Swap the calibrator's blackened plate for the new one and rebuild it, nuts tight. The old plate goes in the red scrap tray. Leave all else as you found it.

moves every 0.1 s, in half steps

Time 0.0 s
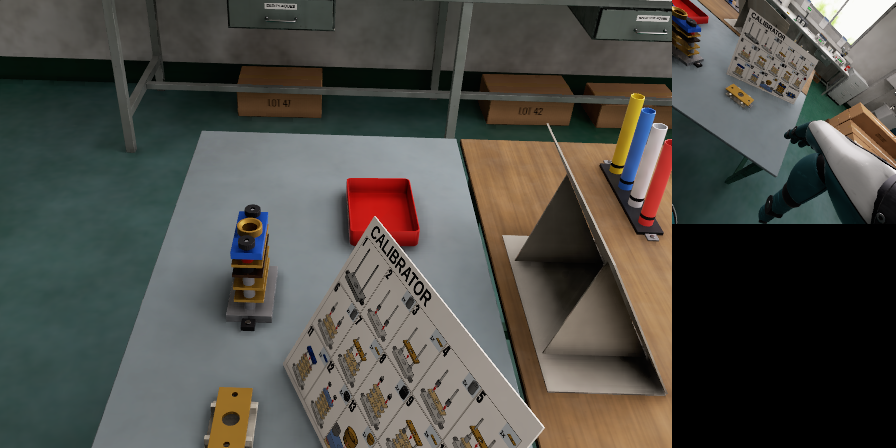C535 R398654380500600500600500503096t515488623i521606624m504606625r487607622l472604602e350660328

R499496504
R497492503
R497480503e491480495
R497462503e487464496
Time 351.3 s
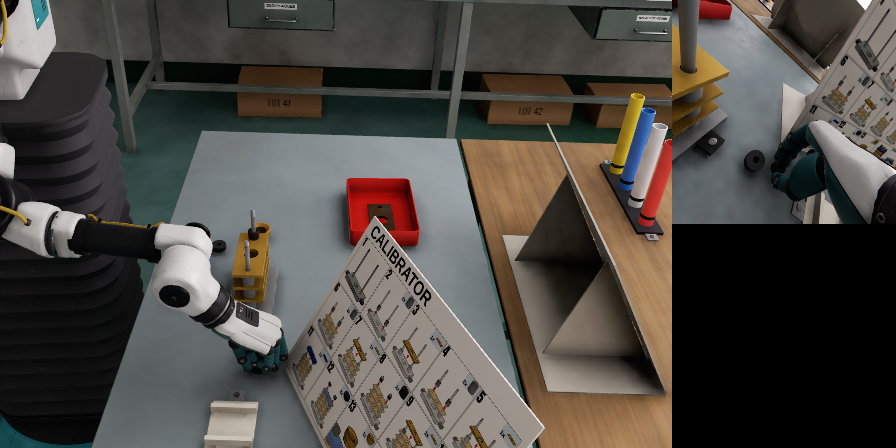C535 R476717458500600500600500508014t515529625i524559626m506558625r490540566l478539560e376657479

Rm500500499r500500497
Ri499496499m500498499l501500497
R499486503i499495499m500497499r500500497l501500497
R499472503t501507498i499494498r500500497
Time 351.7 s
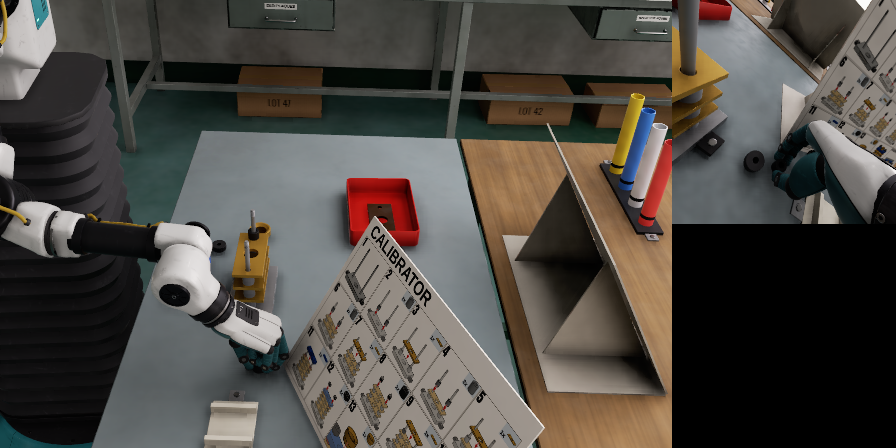C535 R476716458500600500600500507012t515532624i524559626m506559625r490540563l479539556e376657479

R497456504r500500497l500500497
R497444504t501508498i499494498r500500497
R495436509r500500497l500500498
R496430515r500501497l500501498
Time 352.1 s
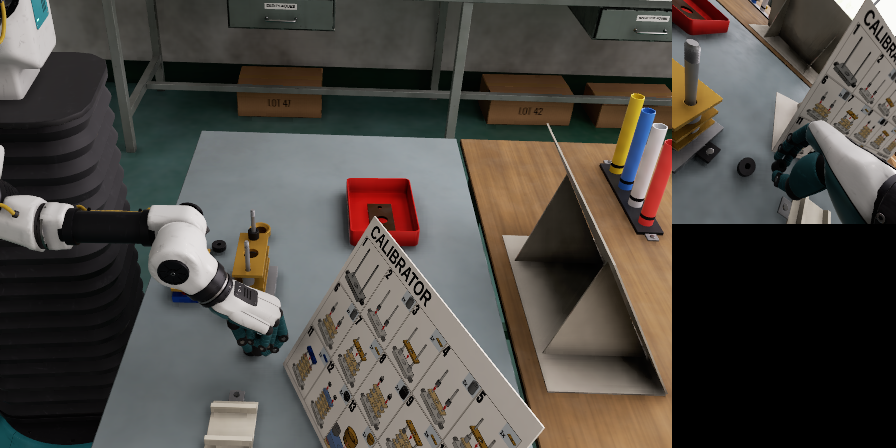C535 R476706459501600500600499507012t515531624i524558626m506558625r490540559l479539554e374653474

R493428526t501509498
R492424533
R490424538t501510497i499493498m500497498r499501499l500501499
R492424542t501511497m500496498
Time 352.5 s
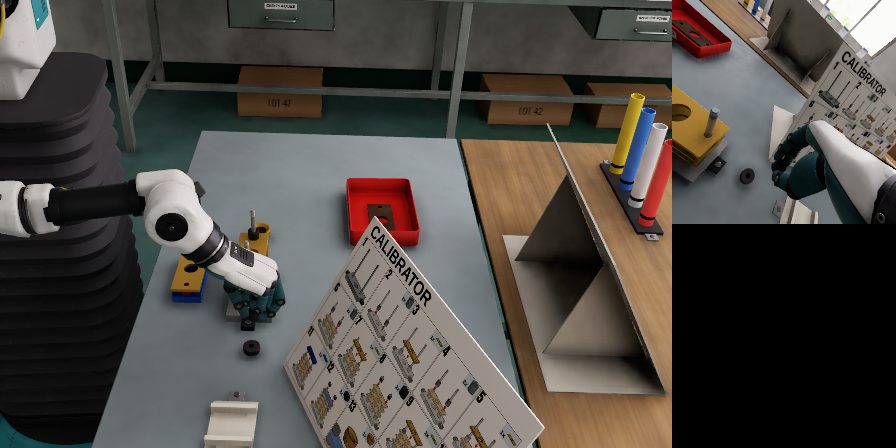C535 R475691465501600500600499507011t515532624i524558626m506558625r490541557l479540552e370646468

R493428546l500501499
R493430550r500501499l500501499
R493432555501502502500t502510497
R491436558501504502500
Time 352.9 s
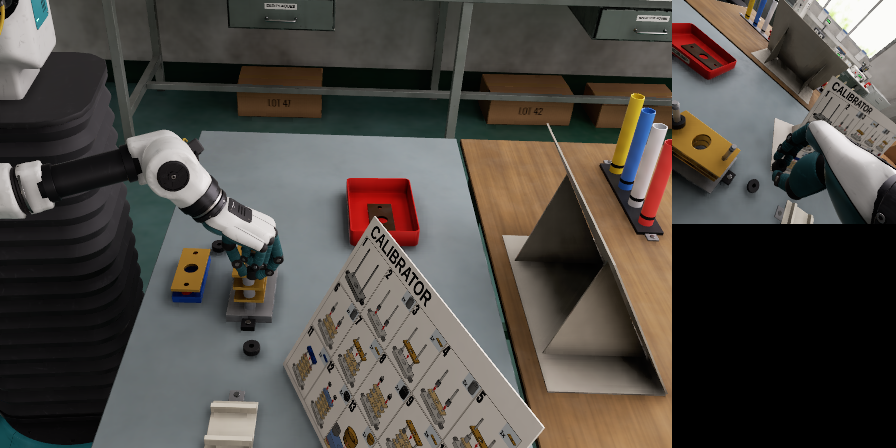C535 R473678475500600500600500507011t515532624i524558626m507558624r490542556l478542551e369639463

R488448562500508500500
R484462566500510500500
R483482564500508500500
R484496557500508500500
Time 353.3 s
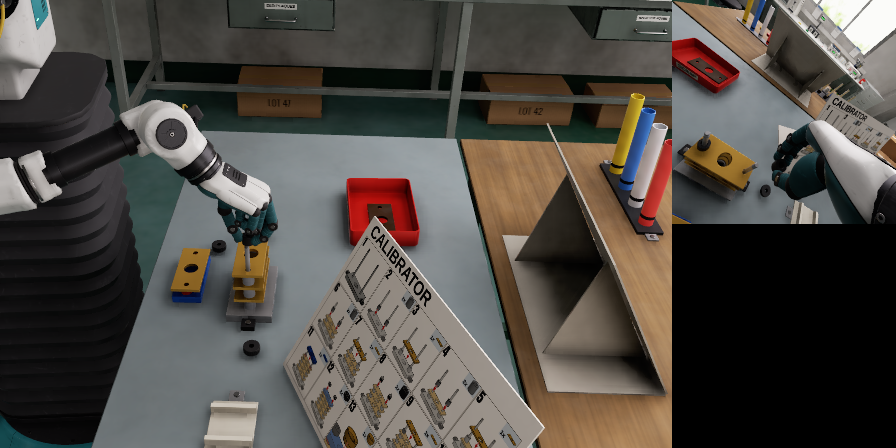C535 R470673487500600500600500501011t515532624i524558626m507558624r490542556l478542551e370643466

R488508544
R494510532
R498506519
hold
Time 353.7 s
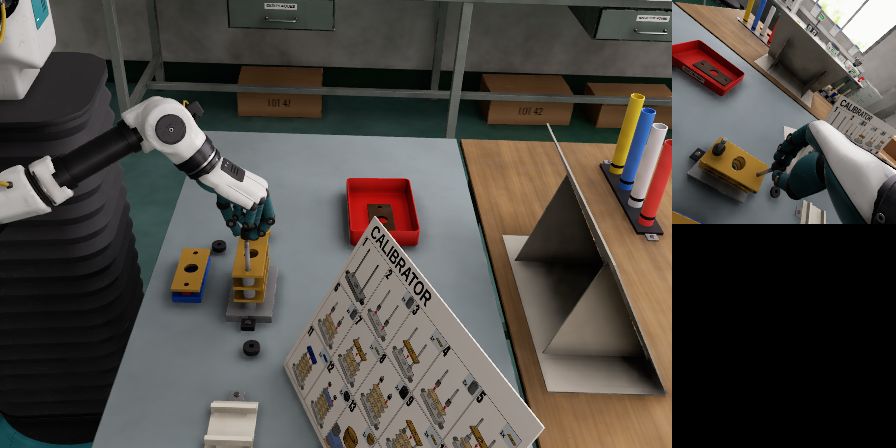C535 R469674492500600500600500499011t515532624i524558626m507558624r490542556l478542551e371652473

R499498503
hold
hold
Ri498492497r500501499
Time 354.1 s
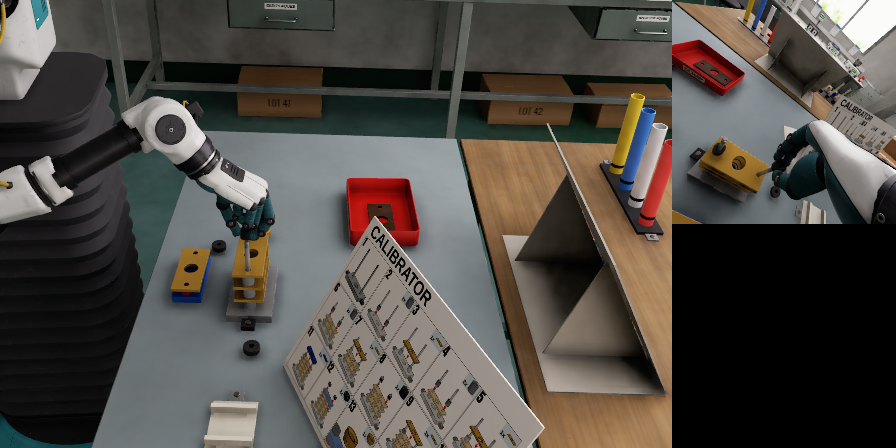C535 R469674492500600500600500499011t515532624i524558626m507558624r490542556l478542551e371652473

hold
hold
hold
hold
R497500504502500499500
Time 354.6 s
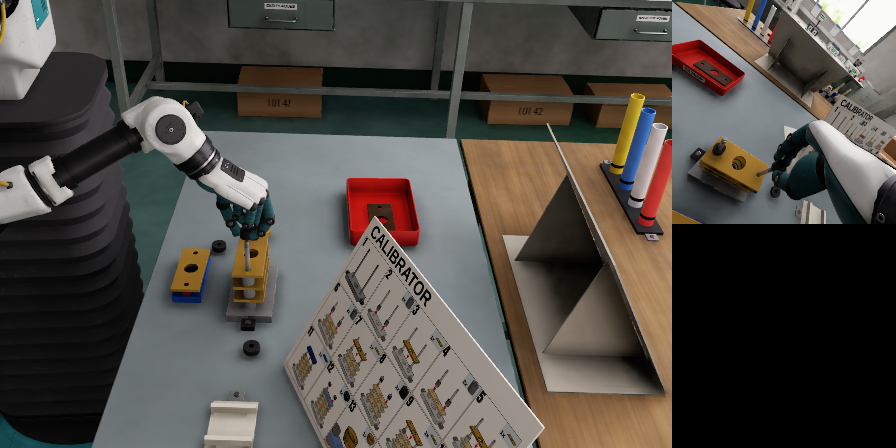C535 R469674492500600500600500499011t515532624i524558625m506558624r490543556l478542551e371652473

R496504504504500498500
R496506504
R497506504501500497500t503511497m499497499
R497506504
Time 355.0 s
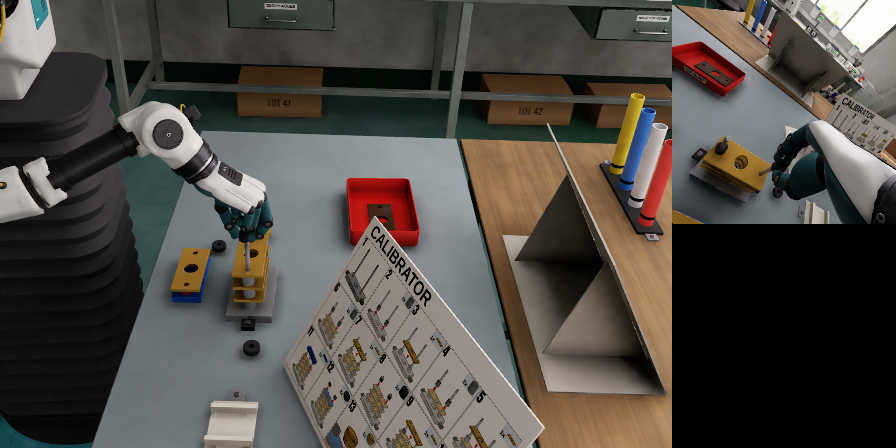C535 R468676492502600502600498499011t515532624i524558625m506558624r490543556l478542551e369651471

R499506503
R500504504
R499504503
R499506503
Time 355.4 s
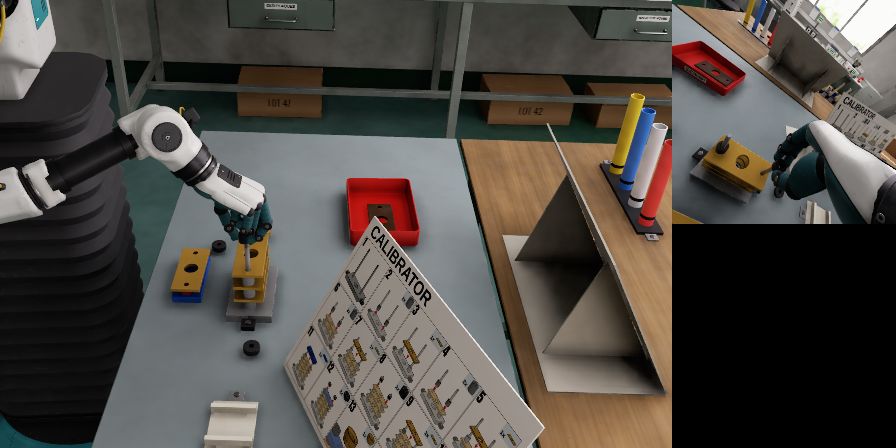C535 R468677492502600502600498499011t516532624i524557625m506557624r490543556l478542551e368651472

R500506500
R501506502
Rt501511497m501499500
hold
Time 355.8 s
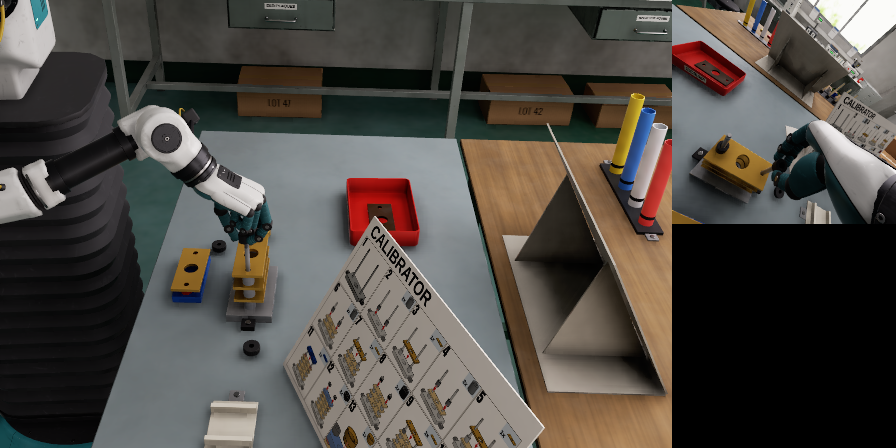C535 R468677492502600502600498499011t516532624i524557625m506558624r490543556l478542551e368652472

hold
hold
hold
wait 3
R501502502501500502500
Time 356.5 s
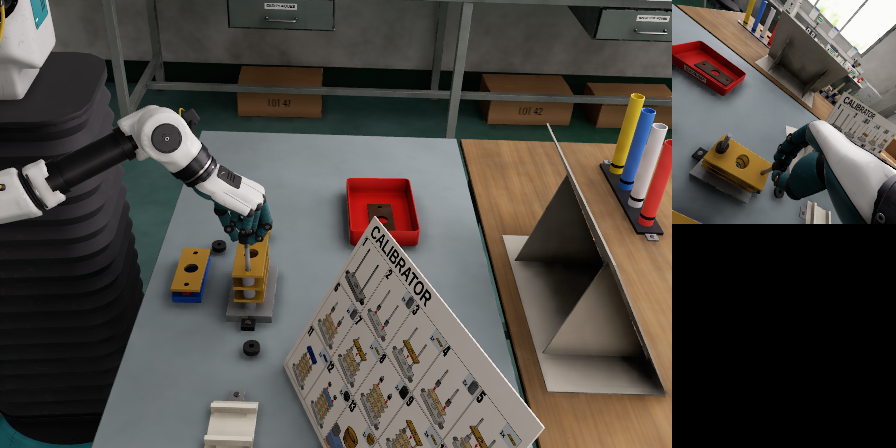C535 R468677492502600502600498499011t515532624i524557625m506558625r490543556l478542551e368652472

R504500503500500504500
hold
R504498503500500504500
R501496502500500504500
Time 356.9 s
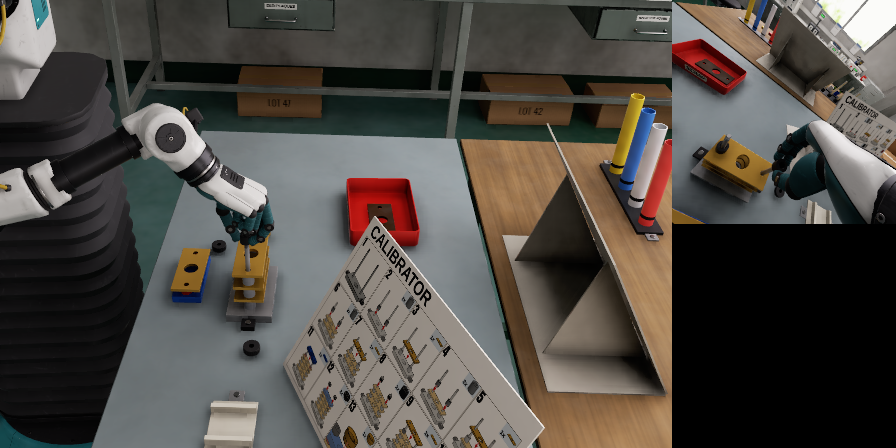C535 R469677492500600502600500499011t515532624i524558625m506559625r490543556l478542551e369653473

Rt502510497m500497498
hold
hold
hold
hold
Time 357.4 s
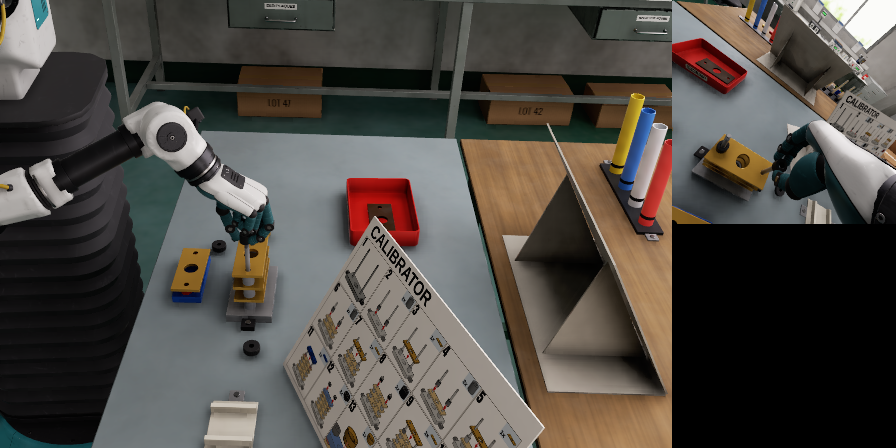C535 R469677492499600502600501499011t515532624i524558625m506559625r490543556l478542551e370653473

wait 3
R499500503
R499502503
R499504503
R499506503
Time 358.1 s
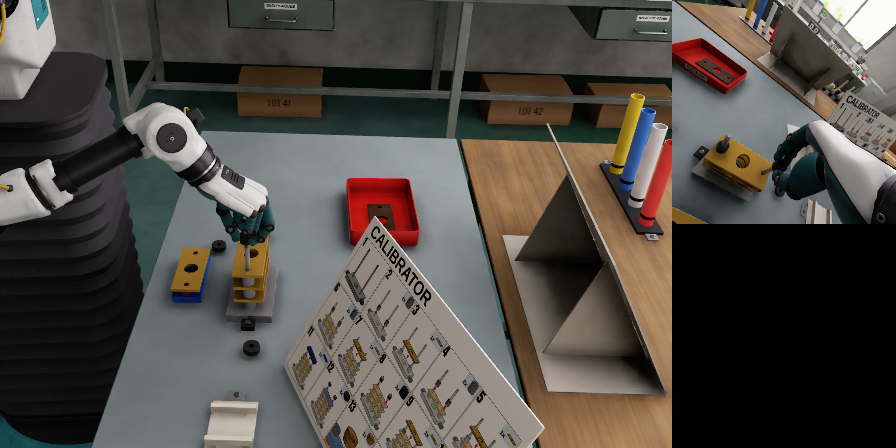C535 R469678492499600502600501499011t515532624i524558625m506559625r490543556l478542551e370653474

R499508503
R499506503
R499502503
Rt503509498i498491497
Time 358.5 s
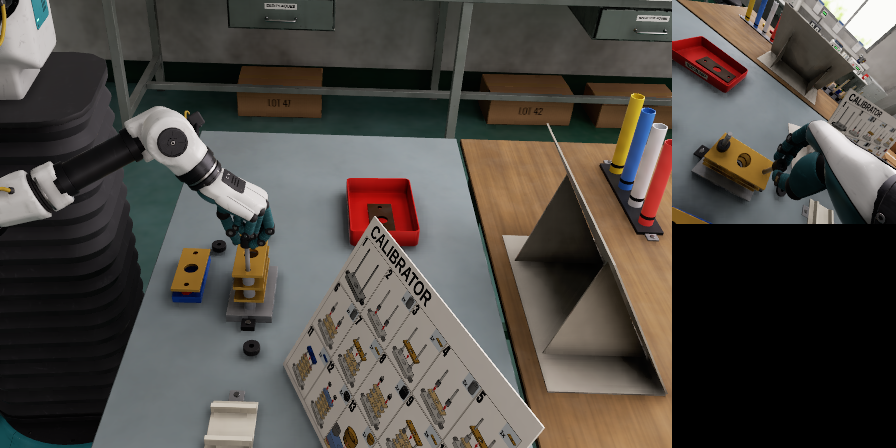C535 R469679492499600502600501499011t515532624i524558625m506559625r490543556l478542551e370654474

hold
hold
hold
hold
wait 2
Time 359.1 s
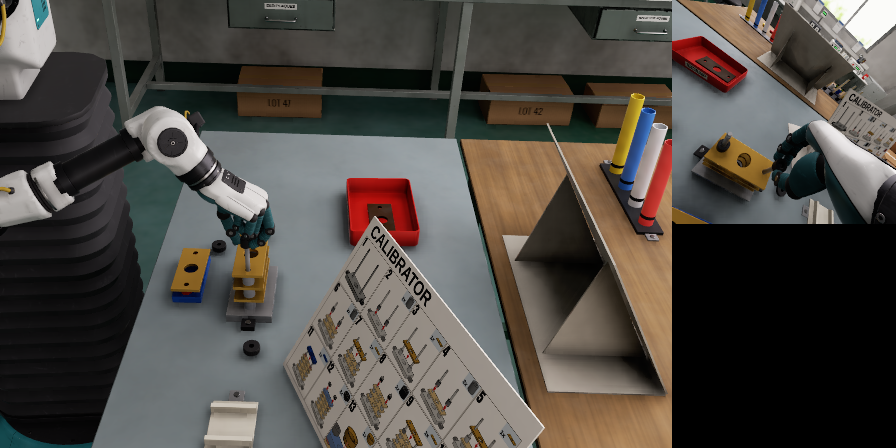C535 R469679492499600502600501499011t516532624i525558626m506559625r490543556l478542551e370654475

hold
R499504503
R499510503
R499516503
R499516503
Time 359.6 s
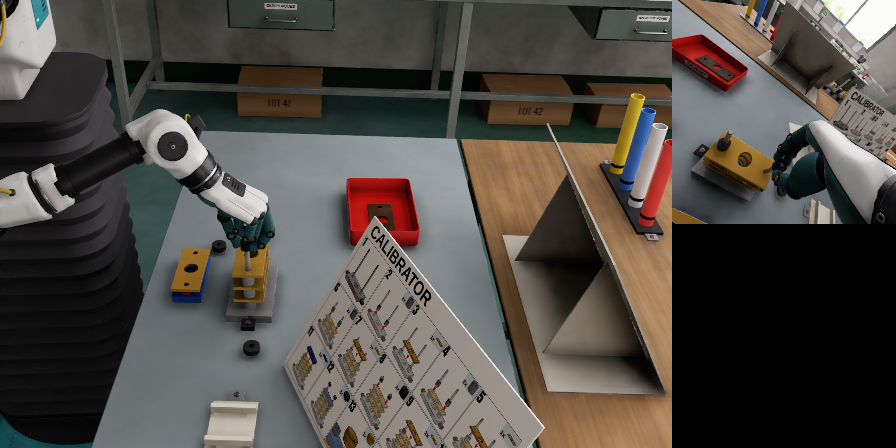C535 R469681492499600502600501499011t516532624i524558626m506559625r490543556l478542551e369655476

R499516503
R499516503
R497516504
R497516504
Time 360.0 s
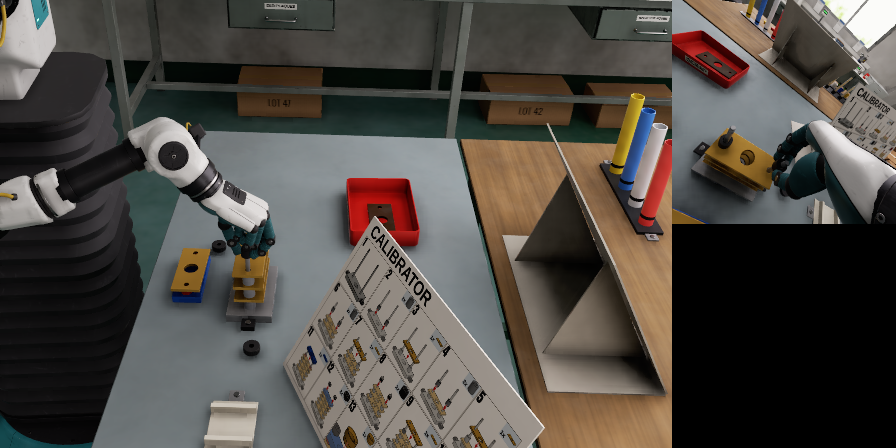C535 R469685492499600502600501499011t516532624i524558626m506559625r490543556l478542551e368658478

R499516503
R499518503
R500518504
R497516504
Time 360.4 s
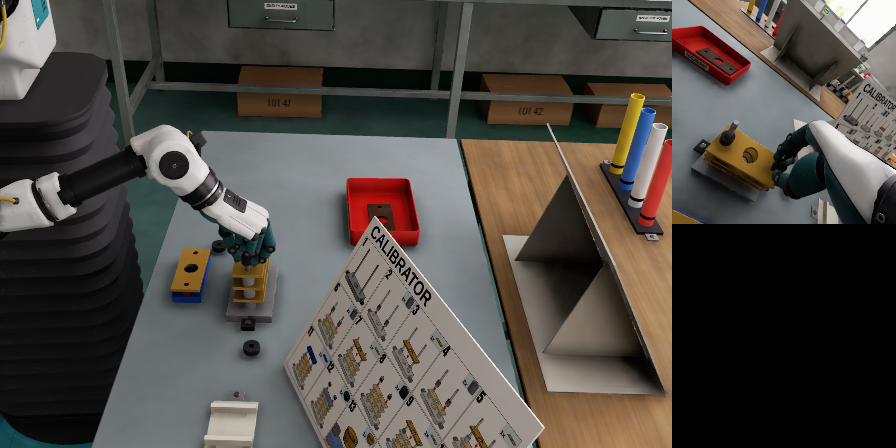C535 R469689492499600502600501499011t516532624i524558626m506559625r490543556l478542551e368660480

R497510504
R499506503
R499506503
R499504503
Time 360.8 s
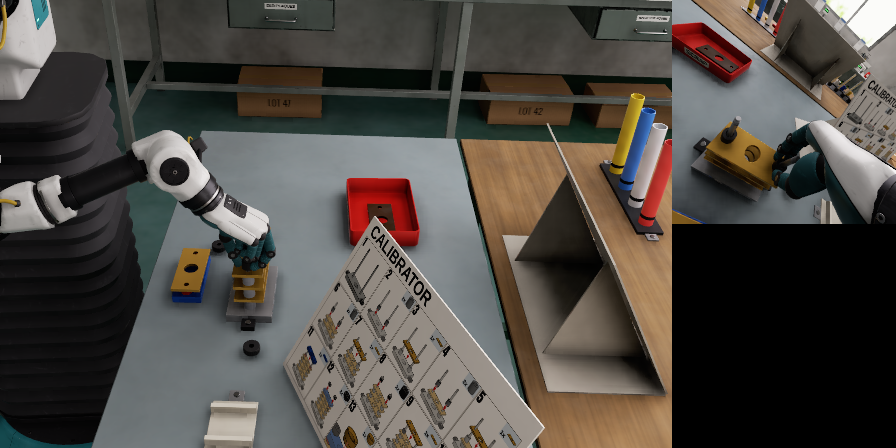C535 R469691492499600502600501499011t516532624i524558626m506559625r490543556l478542551e367661481

hold
hold
R499498503
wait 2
Rt502505499i499496499m500498500
Rt499500500i500500501m500499500
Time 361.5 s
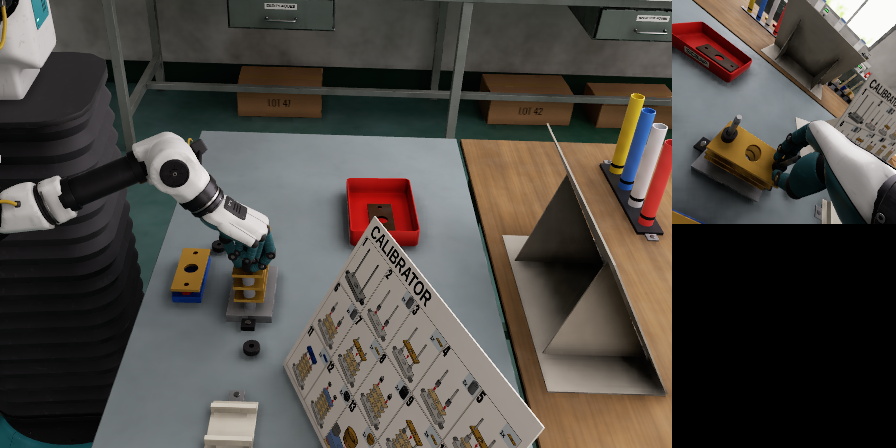C535 R469692492499600502600501499011t516532624i524558626m506559625r490543556l478542551e367661482

Rt500498500i500502500m500502500
Rt500496500i500504500m500504500
Rt500489500i500514499m500511500r500499502l500499501
Ri499514499m500513500r500498506l501497503
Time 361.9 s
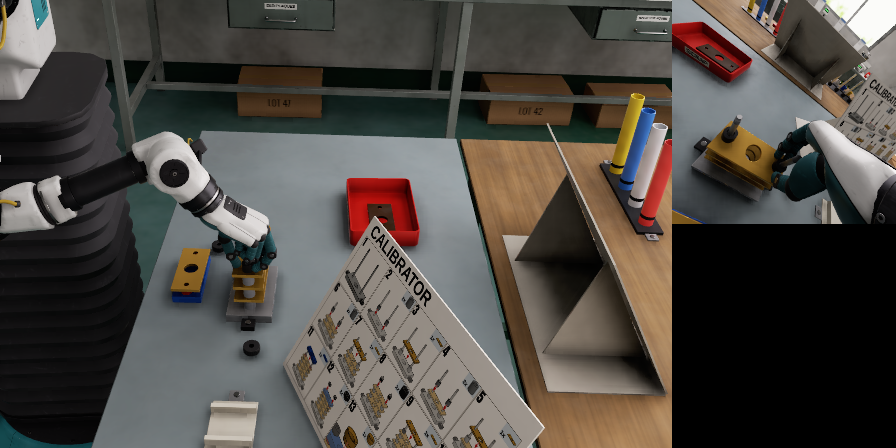C535 R469692492499600502600501499021t515527624i525564626m507564625r490543556l478541551e367661482

Rt500494500i499509499m500508500r500499504l501498505
Rt500499500r500497504
Rr500499505l500500502
Ri500499500l500501503
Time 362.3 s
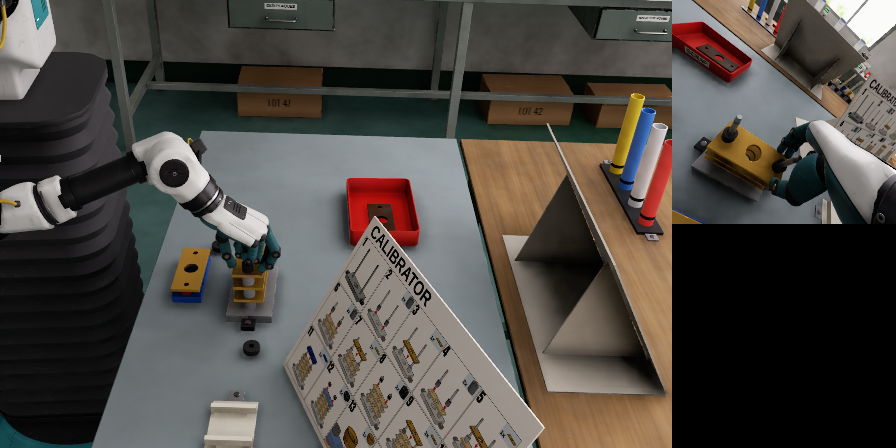C535 R469692492499600502600501499036t515521624i524573625m507572625r490540561l479539556e367661482

hold
Rr500500502l500500503
hold
Rr500500501
hold
R499496503
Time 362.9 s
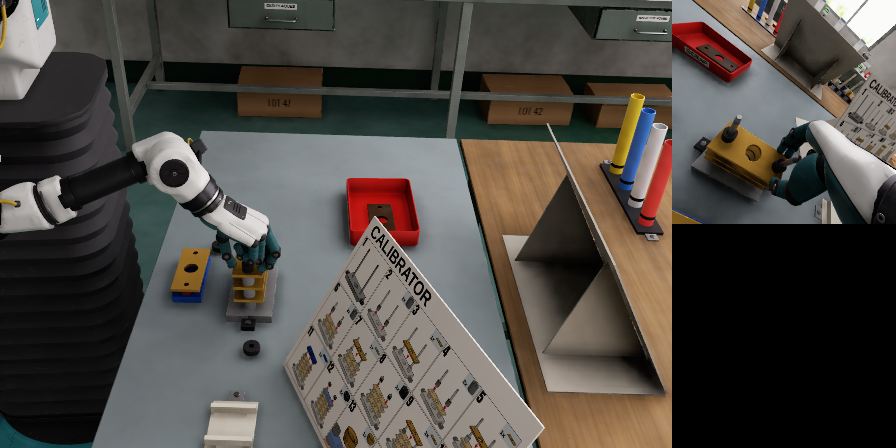C535 R469692492499600502600501499035t515522624i524572625m507572625r490540566l478539559e367661482

R499486503
R499474503
R499454503497500499500
R499440503
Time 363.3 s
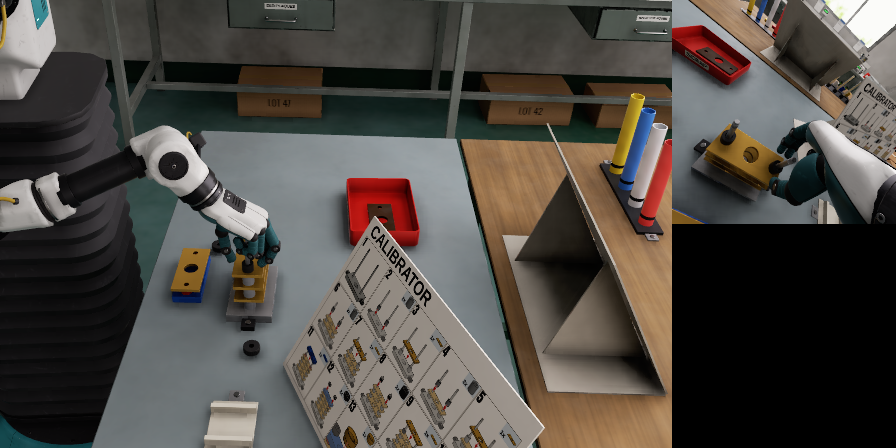C535 R469687492499600502600501499035t515522624i524572625m507572625r490540566l478539559e368659479

R501432502
R501434502499500498500
R501454502
R499478503
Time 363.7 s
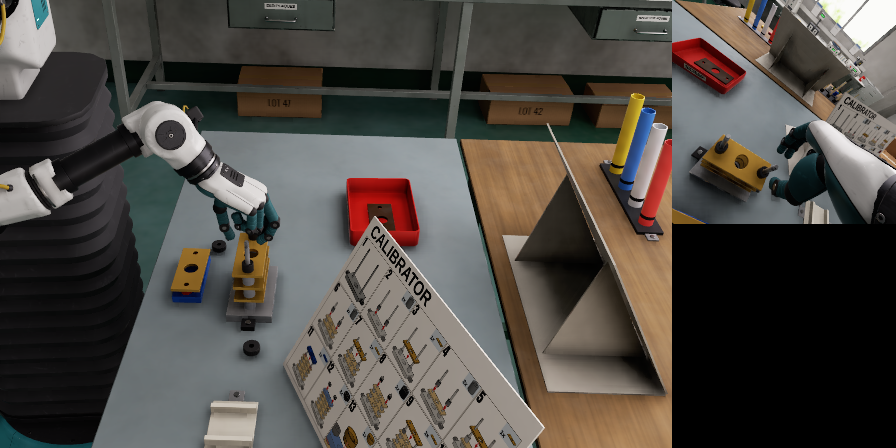C535 R469677492500600500600500499035t515522624i524572625m507572625r490540566l478539559e370653473

hold
hold
hold
R493486526t500488500i500512500m500512500
R485478550t500482500i500518500m500518500
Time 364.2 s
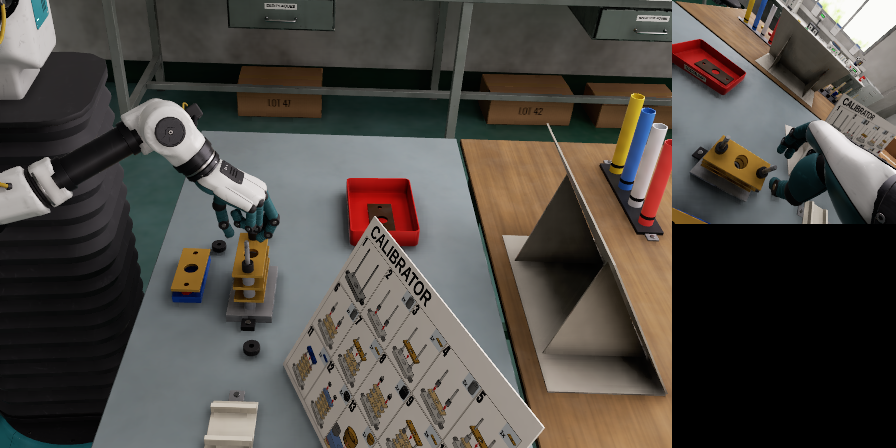C535 R468675493500600501600500499040t515520624i524574625m507575625r490540566l478539559e370653473

R473480576m500515500
R459494585
R442502582i500502500
R428508567
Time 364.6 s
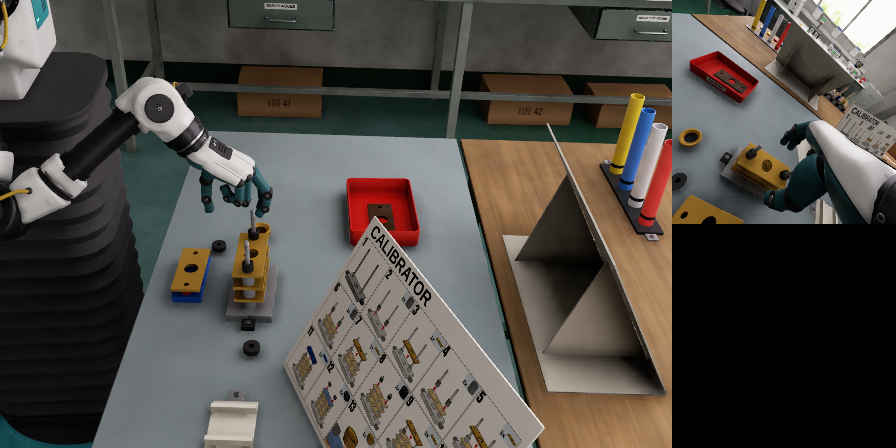C535 R463673506501600501600499499070t515504624i524589625m507589625r490540566l478539559e370666489

R429522546
R439540530
R452554517
R461564508
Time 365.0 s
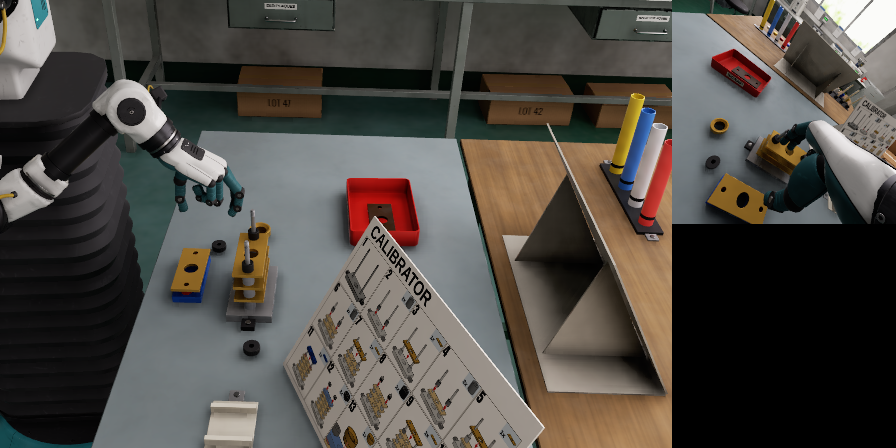C535 R449680515500600501600500499071t515504624i524590625m507589625r490540566l478539559e357673498

R466568503
R465568502
R468564502
R472558503
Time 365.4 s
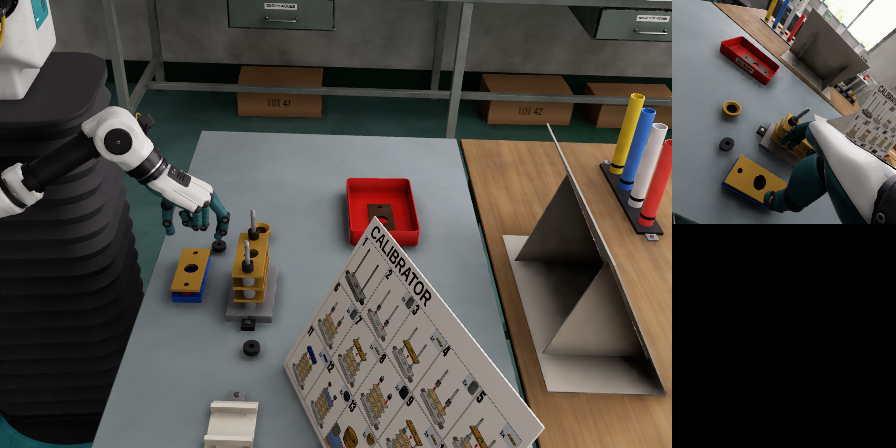C535 R442694515500600501600500499071t515504624i524590625m507589625r490540566l478539559e344673501

R481546503
R489536501
R498528501
R501526502
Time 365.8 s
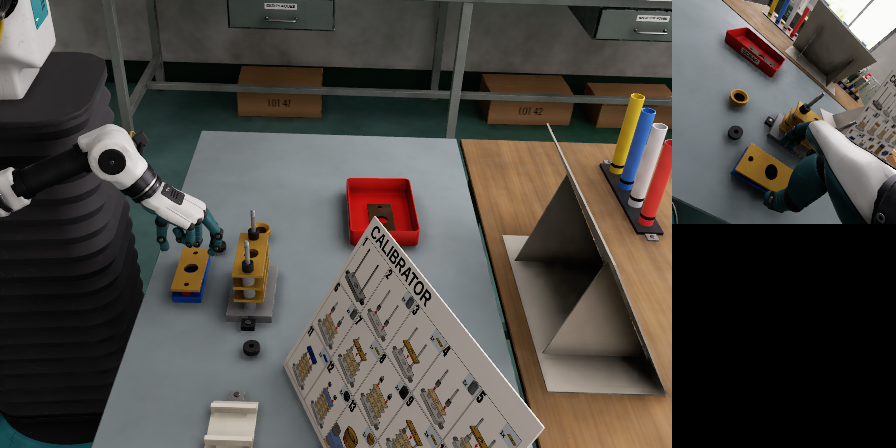C535 R439702514500600501600500499071t515504624i524590625m507589625r490540566l478539559e338673504

R502522504
R502520504
R501512502
hold
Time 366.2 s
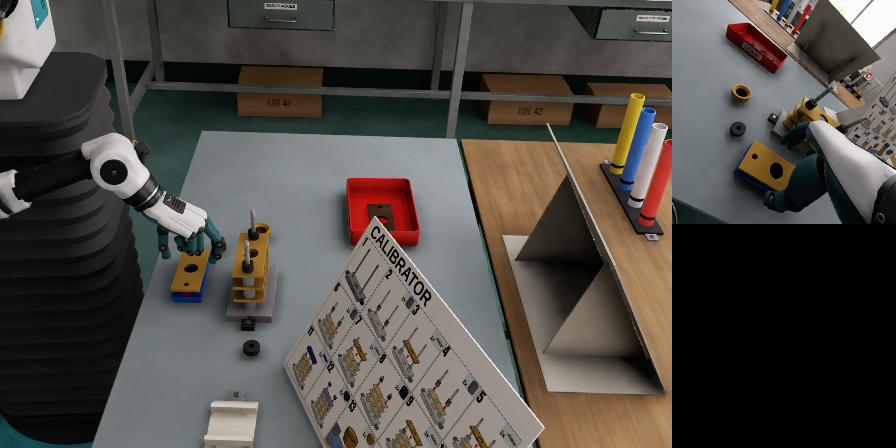C535 R439706515500600501600500499071t515504624i524590625m507589625r490540566l478539559e337674506

hold
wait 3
R504498503
hold
hold
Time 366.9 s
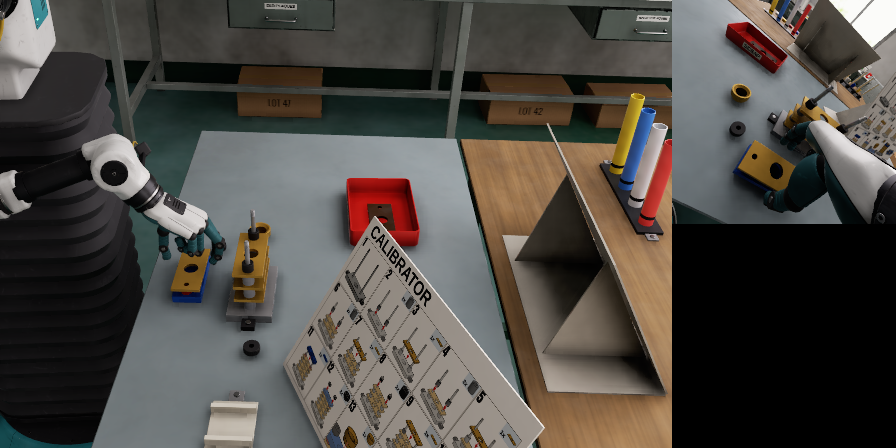C535 R439706514500600501600500499071t515504624i524590625m507589625r490540566l478539559e337674506

hold
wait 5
R501506502
R500514500
R500520500
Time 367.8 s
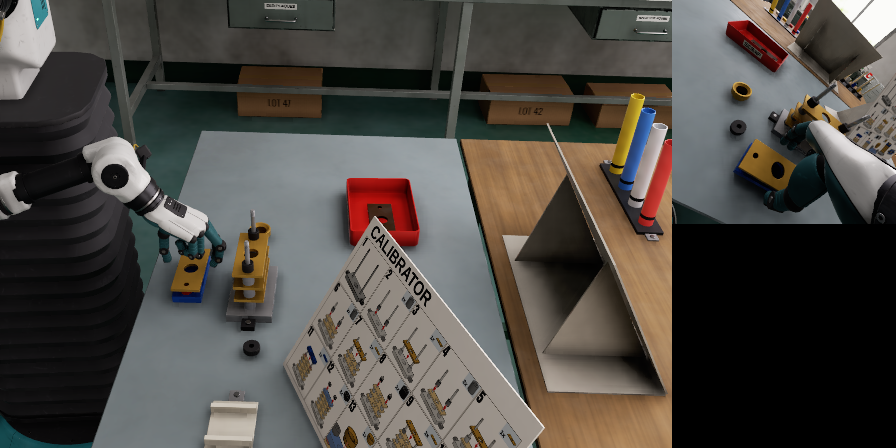C535 R439708514500600501600500499071t515504624i524590625m507589625r490540566l478539559e337674506

R498520501
R498520501
R498518501
R501510502
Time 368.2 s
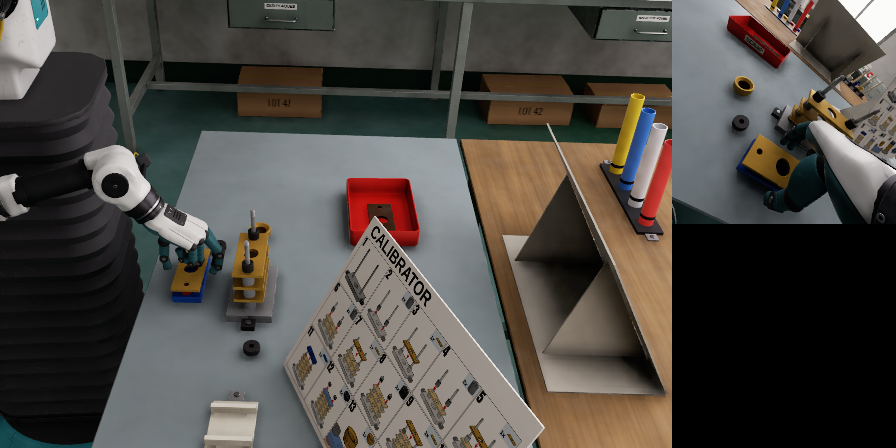C535 R439712514500600501600500499071t515504624i524590625m507589625r490540566l478539559e336674507

hold
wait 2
Rt500506500i500494500m500495500
hold
Ri500494500m500495500
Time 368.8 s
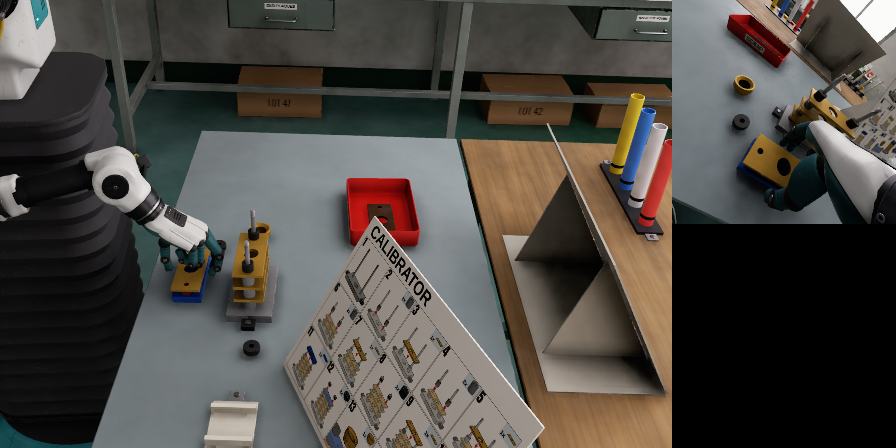C535 R439713514500600501600500499063t515508624i524585625m507586625r490540566l478539559e336674508

Rt500505500i500494500m500495500
Rt500504500i500495500m500495500
Rt500504500i500495500m500495500
Rt500504500i500499500m500495500
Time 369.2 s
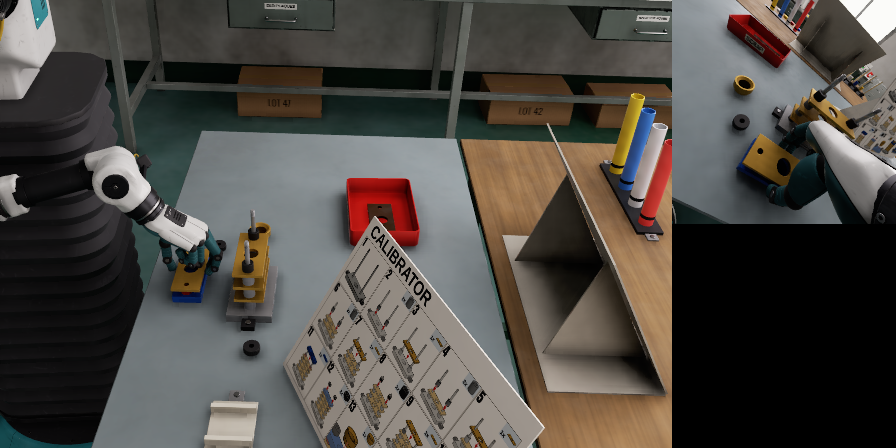C535 R439712514500600501600500499052t515512624i524580625m507580625r490540566l478539559e336674508

Rt500504500m500495500
Rt500504500i500501500m500499500
Rt501514498i499492499m500493498r500500499l501500499
Rt502530493i499484497m499485495r500500497l501500497
Rt504541487i498478496m499479493
Rm499479493r500500497
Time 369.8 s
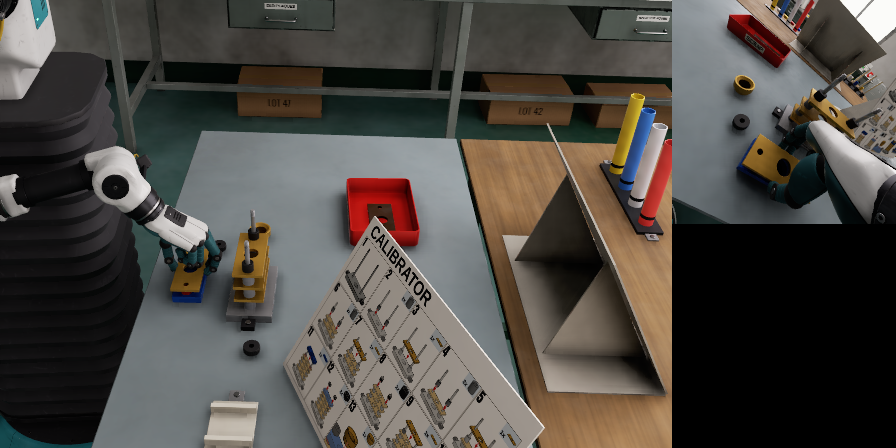C535 R439713514500600501600500499046t515516624i524577625m506577625r490540563l479539557e336674508

Rt504542486i498478495m499477493r500500497l500500498
Rm499478493r500500497l500500498
Rr500500497l500501498
Rt504542485r500500497l500501498
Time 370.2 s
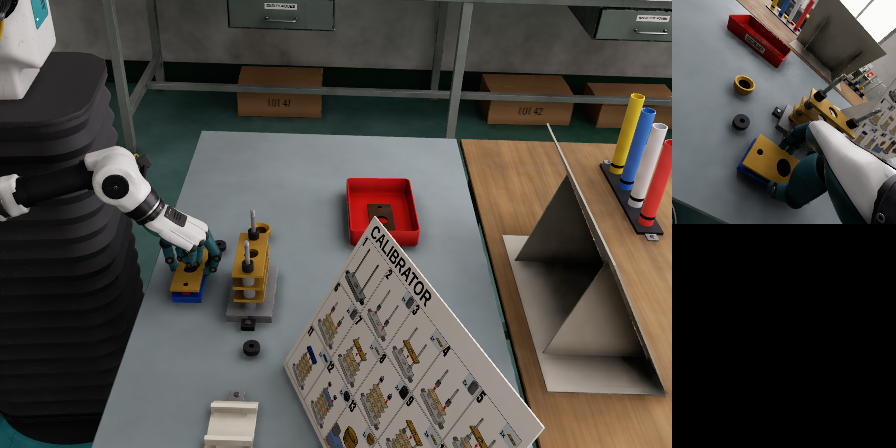C535 R439713514500600501600500499045t515516624i524577625m506577625r490540560l479540554e336674508

hold
R501490502r500501498l500501498
R503482501
R503468501
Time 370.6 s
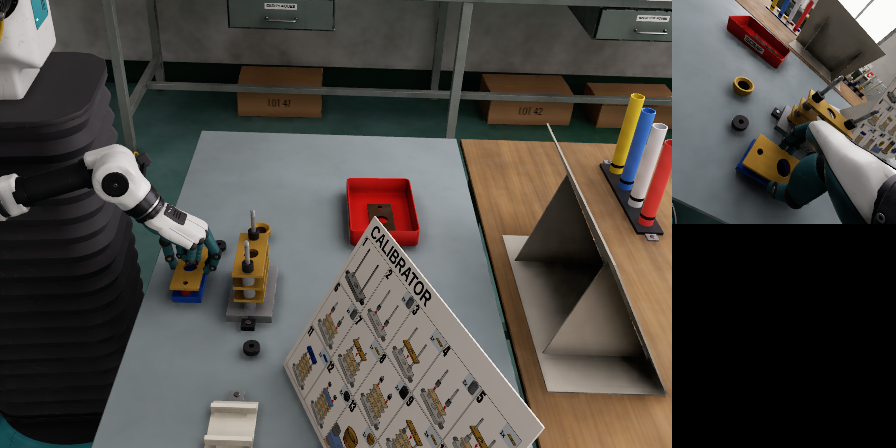C535 R439711514500600501600500499045t515516624i524577625m506577625r490541558l479541552e336674507

R503458501t503542485r499501499l500501499
R504448503
R504446503
R508444503r500501499
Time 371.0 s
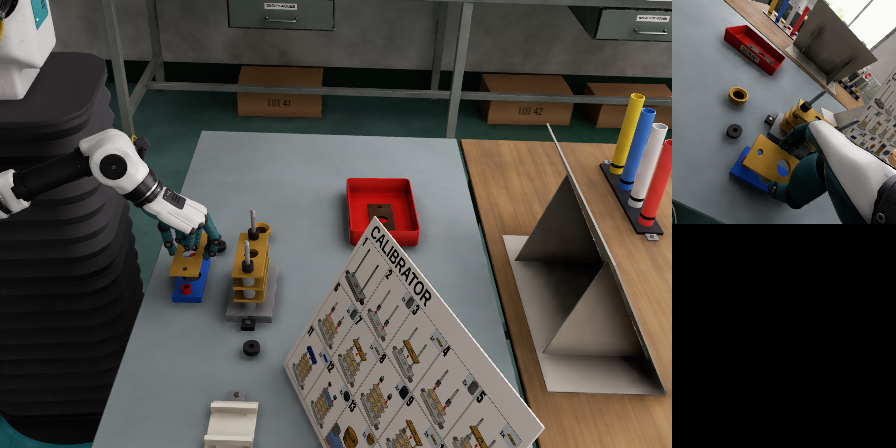C535 R440702514500600501600500499045t515517624i524577625m506577625r490541557l478542551e338673503

R512444501
R520440499
R526436498
R532430498
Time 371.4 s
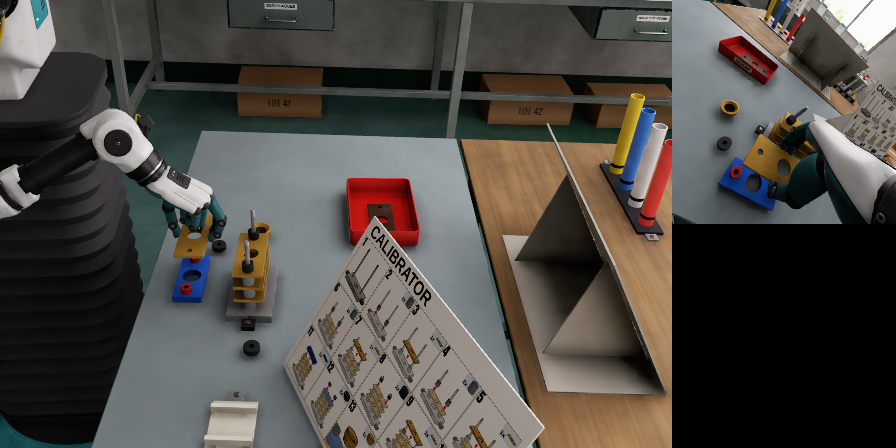C535 R443692513500600501600500499045t515517624i524577625m506577625r490542556l478542551e345671497

R533432499
R534432501
R536434500
R542446495498500501500
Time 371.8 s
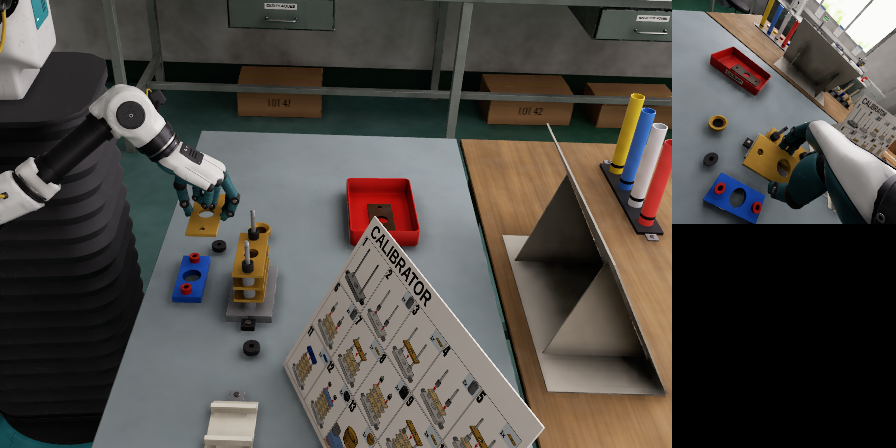C535 R450678512500600501600500499045t515517624i524577625m506577625r490542556l478542551e357669492

R547460488
R552476483497500499500
R555488480497500499500
R551494482497500499500
